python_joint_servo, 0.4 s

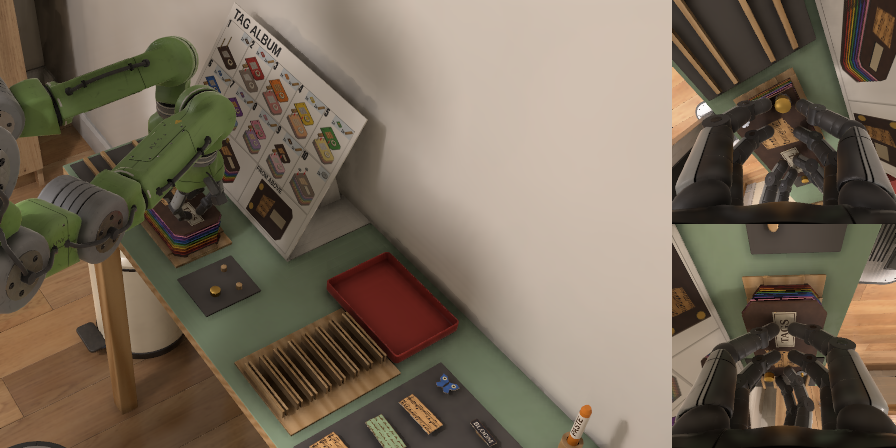R joints -32 9 46 37 162 101 -4, 495 127 81, -2 26 -97, -100 -7 0, 8, tips 19 -12 146, 18 12 146, -18 12 147, -18 -12 147. L joints 1 -9 58 47 40 -117 -167, 511 207 76, 0 0 -100, 91 -42 0, 26, tips 19 20 146, 18 -22 147, -18 -19 147, -18 20 146. Torso joints 786. Base. Camera -11 -1001 1239, 43 58 -70, 84 -53 8
right.servo_j([-0.554, 0.158, 0.799, 0.638, 2.827, 1.769, -0.073])
right.gripper.move(0.008)
right.move_thumb(0.019, -0.012, 0.146)
right.move_index(0.018, 0.012, 0.146)
right.move_middle(-0.018, 0.012, 0.147)
right.move_ring(-0.018, -0.012, 0.147)
left.servo_j([0.022, -0.163, 1.005, 0.821, 0.690, -2.044, -2.916])
left.gripper.move(0.026)
left.move_thumb(0.019, 0.020, 0.146)
left.move_index(0.018, -0.022, 0.147)
left.move_middle(-0.018, -0.019, 0.147)
left.move_ring(-0.018, 0.020, 0.146)
torso.move(0.786)
base.move(0.000, 0.000, 0.000)

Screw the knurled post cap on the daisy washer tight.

right.servo_j([-0.553, 0.156, 0.792, 0.638, 2.833, 1.759, -0.072])
right.gripper.move(0.014)
right.move_index(0.018, 0.018, 0.149)
left.servo_j([0.019, -0.157, 1.028, 0.780, 0.673, -2.020, -2.650])
left.gripper.move(0.024)
left.move_index(0.018, -0.020, 0.146)
left.move_middle(-0.018, -0.020, 0.147)
